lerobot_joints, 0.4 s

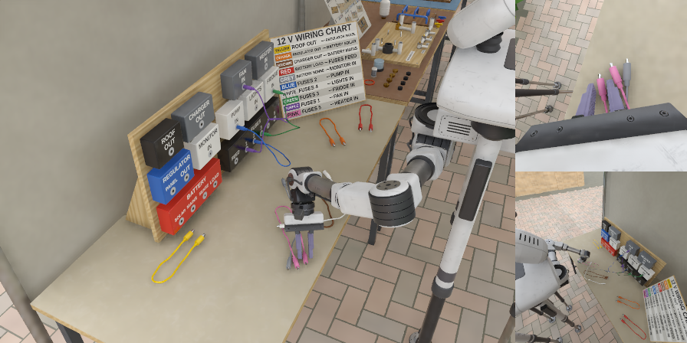R joints -91 102 110 128 106 98 23, 497 296 21, -27 48 -84, 87 49 0, 21. Torso joints 656. Base. Camera 145 1166 1051, 39 -69 -61, -88 -46 -4
{"j1.pos": -90.6, "j2.pos": 102.2, "j3.pos": 110.1, "j4.pos": 128.2, "j5.pos": 105.8, "j6.pos": 97.5, "j7.pos": 22.5, "grip.pos": 19, "t1.pos": 656.2, "forward.pos": 0.0, "left.pos": 0.0, "turn_left.pos": 0.0}

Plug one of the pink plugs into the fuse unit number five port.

{"j1.pos": -90.5, "j2.pos": 102.1, "j3.pos": 110.4, "j4.pos": 128.0, "j5.pos": 106.0, "j6.pos": 97.4, "j7.pos": 22.6, "grip.pos": 19, "t1.pos": 656.2, "forward.pos": 0.0, "left.pos": 0.0, "turn_left.pos": 0.0}
